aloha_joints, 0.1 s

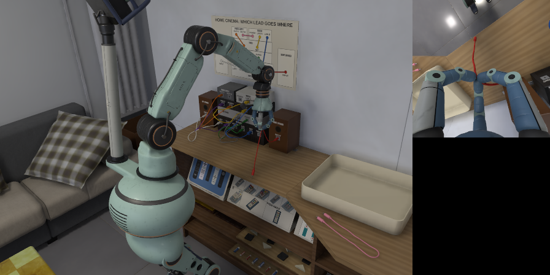R joints 14 24 97 -4 56 -40, 453 -136 221, -12 -6 -99, 88 46 -13, 5, tips 0 -19 133, 5 -2 134, -6 -2 134. Torso joints 277. Base. Camera -712 -991 923, 61 65 -45, 70 -71 -7
[0.244, 0.424, 1.701, -0.062, 0.983, -0.692, 0.04, 0.000, -0.019, 0.133, 0.005, -0.002, 0.134, -0.006, -0.002, 0.134, 0.277, 0.000, 0.000, 0.000]

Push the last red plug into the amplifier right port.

[0.257, 0.464, 1.571, -0.078, 1.057, -0.884, 0.06, 0.000, -0.019, 0.133, -0.008, -0.004, 0.125, 0.007, -0.004, 0.126, 0.277, 0.000, 0.000, 0.000]
